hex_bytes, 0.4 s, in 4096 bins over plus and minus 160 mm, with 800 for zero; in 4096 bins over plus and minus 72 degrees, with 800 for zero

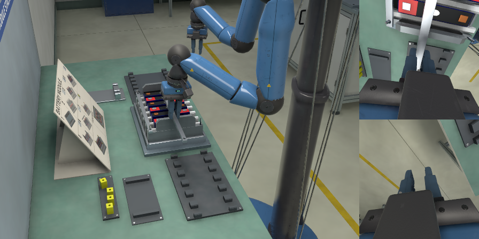R 86 778 1885, 0 100 0, -98 0 19, 24. L -19 742 1223, -8 100 1, 97 7 25, 13. Base. Camera 895, 0 53 85, 100 0 0

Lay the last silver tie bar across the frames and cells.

800800800800800800BF4BDFA777BC7FC8337FAEF0800800800
